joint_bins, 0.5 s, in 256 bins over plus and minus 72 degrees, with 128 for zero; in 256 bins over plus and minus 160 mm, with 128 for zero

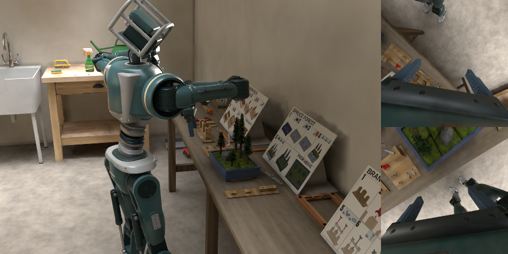R joints 92 13 -99 123 -98 89 148, 301 -16 190, 12 -10 -99, -62 -79 0, 110. L joints 111 90 -89 138 -74 104 -113, 269 329 315, 0 0 -100, -29 96 0, 110. Torso joints 511. Base. Camera -702 -1619 877, 49 80 -34, 85 -52 0

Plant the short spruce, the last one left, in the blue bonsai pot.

128 128 128 128 128 128 128 254 128 128 128 128 128 128 128 255 128 128 128 128
